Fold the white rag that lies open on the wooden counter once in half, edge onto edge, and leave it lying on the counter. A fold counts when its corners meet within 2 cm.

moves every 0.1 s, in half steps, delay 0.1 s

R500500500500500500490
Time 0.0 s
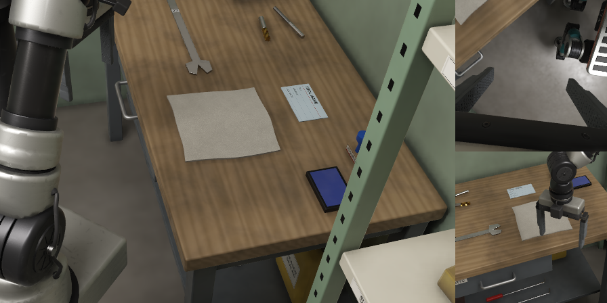C547 R445725502500600500453500412128e454612425

R515506498500496500500
R540514496500490500484
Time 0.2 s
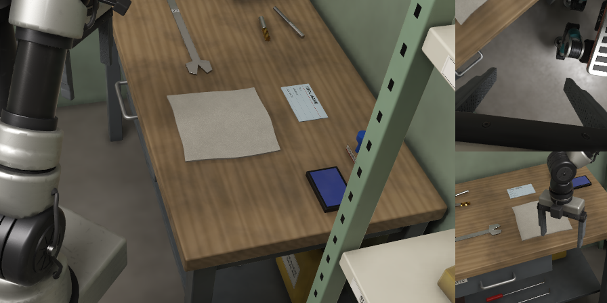C547 R445725502500600500453500412118e454612425

R571524492502482499500
R596532491503476501485
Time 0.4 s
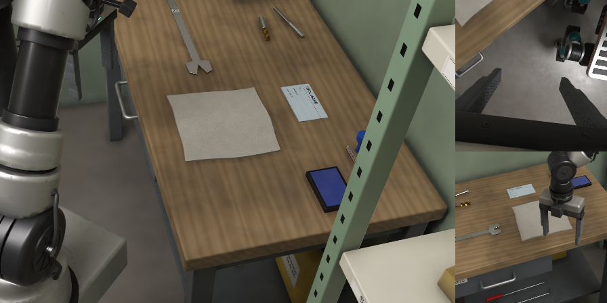C547 R449726501500600500456500410103e456612425

R609536489503472501500
R617540489503470501484
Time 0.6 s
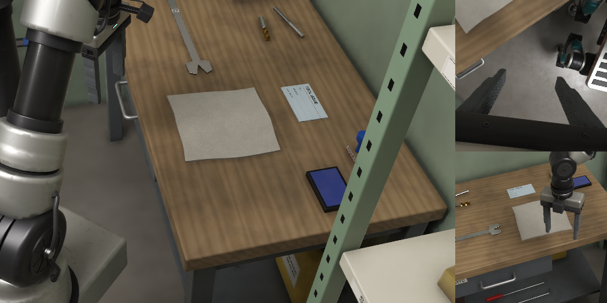C547 R460730500500600501465501406088e461613424

R617542489503470498500
R616544488503470498485
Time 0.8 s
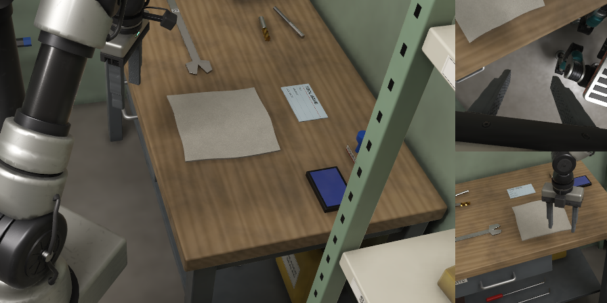C547 R470734499500600502474502404071e467615424

R616544488503470498500
R616546488504470500495
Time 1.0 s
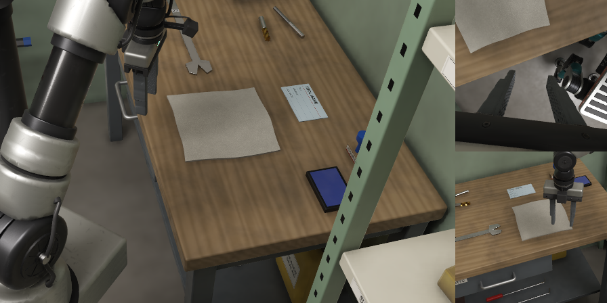C547 R480737498500600503483503402056e472617424

R614546489504468500500
R614548489503470501500
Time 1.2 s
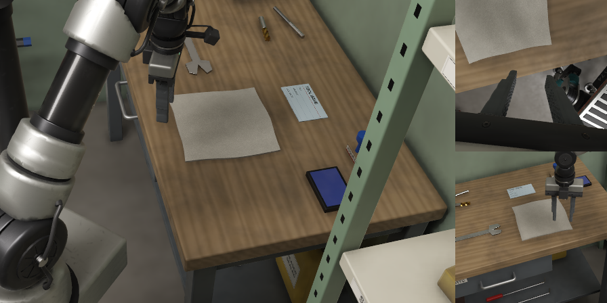C547 R488740498500600504490504401051e475618424

R612552490502470499500
R612556490503470498500
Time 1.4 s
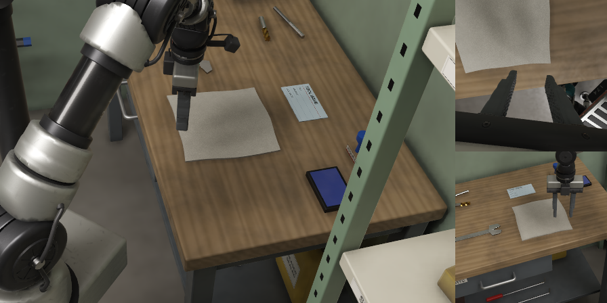C547 R500746497499600505501505400051e484623424

R607556489503470498500
R602558489503470498500
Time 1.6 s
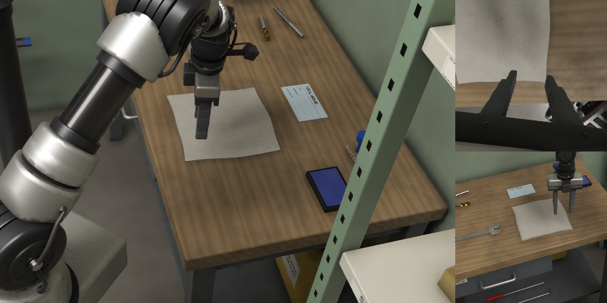C547 R507750496499600505508505400051e487626424

R589554491502474499500
R569546494502480499500
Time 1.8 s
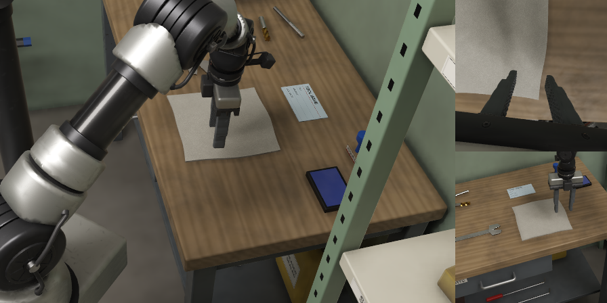C547 R518756495498600506519506402051e495633424

R544530495502488499500
R522516498502494499500
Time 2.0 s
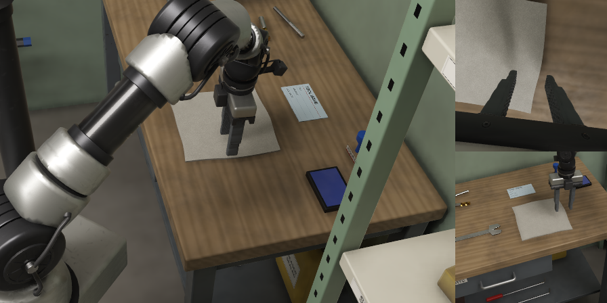C547 R522758494498600506523506403051e497635423

hold
R503500501
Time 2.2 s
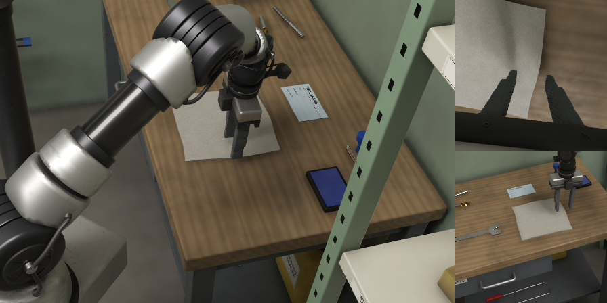C547 R523760494498600506524507403051e499637423

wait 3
R499504503
R500508504
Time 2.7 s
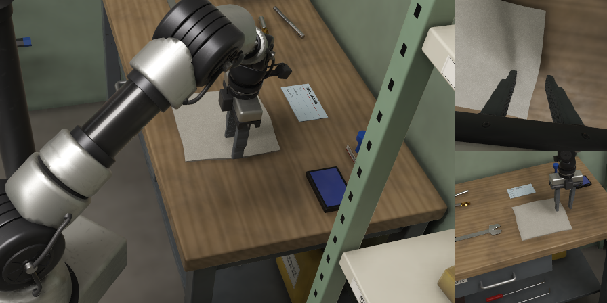C547 R524760494498600507524507403051e499637423

R500512507
R500514507
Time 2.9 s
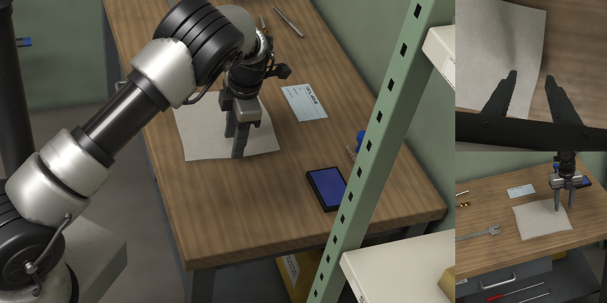C547 R524760495498600507524507403051e499637424

R500514504
R502514503
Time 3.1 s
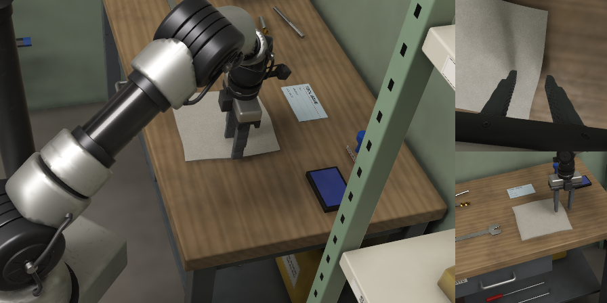C547 R524761495498600507524507403051e499638424

R501514502502500499500
R500514500
